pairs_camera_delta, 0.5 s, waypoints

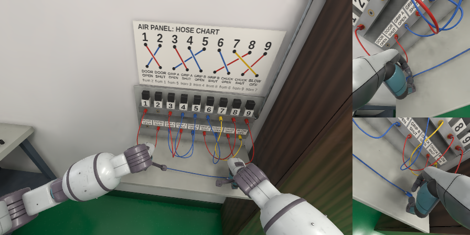R 262 285 756, 13 73 67, 13 -68 72, 8, tips 24 38 133, 26 78 135, 8 54 92. L -151 225 808, -21 71 68, -7 68 -73, 0, tips 24 -44 133, 27 -72 136, 8 -56 80. Base. Camera 708, 4 -78 -63

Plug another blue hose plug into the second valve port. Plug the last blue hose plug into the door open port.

R: position x=-12 y=+10 z=+23 rotation rx=-0.9 ry=+3.5 rz=+2.7 grip=-4 thumb thumb_x=+1 thumb_y=+4 thumb_z=-1 index index_x=+1 index_y=-5 index_z=-1 middle middle_x=+0 middle_y=+0 middle_z=-1 | L: position x=+0 y=+0 z=+0 thumb thumb_x=+1 thumb_y=-3 thumb_z=-1 index index_x=+1 index_y=+3 index_z=-2 middle middle_x=+0 middle_y=+0 middle_z=+0 | base forward=+0 left=+0 turn_left=+0.0
